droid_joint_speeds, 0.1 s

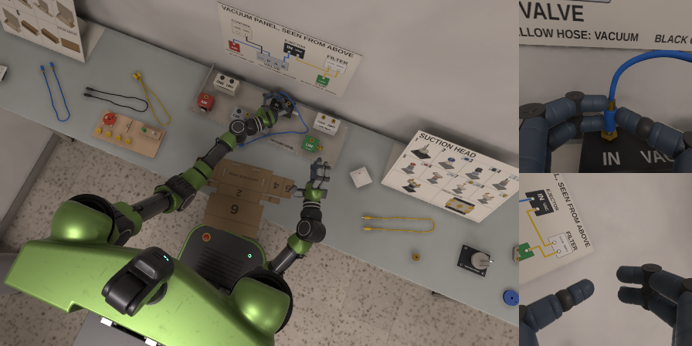R joints 20 -17 135 52 -52 -35, 533 -249 325, 84 16 51, -46 -29 84, 21, tips 0 -20 129, 12 19 130, -12 19 130. L joints -15 24 59 93 -29 -5, 800 -6 91, 99 -8 -7, -8 -100 -5, 6, tips 0 17 127, 12 -6 129, -12 -7 131. Torso joints 639. Base. Camera 173 -177 1438, 21 8 -97, 39 -92 0

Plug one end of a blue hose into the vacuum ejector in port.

[0.00, 0.00, 0.00, 0.00, 0.00, 0.00, 0.83, 0.000, 0.000, 0.000, 0.000, 0.000, 0.000, 0.000, 0.000, 0.000, 0.00, 0.00, 0.00, 0.00, 0.00, 0.00, 1.00, 0.000, 0.000, 0.000, 0.000, 0.000, 0.000, 0.000, 0.000, 0.000, 0.000, 0.000, 0.000, 0.00]
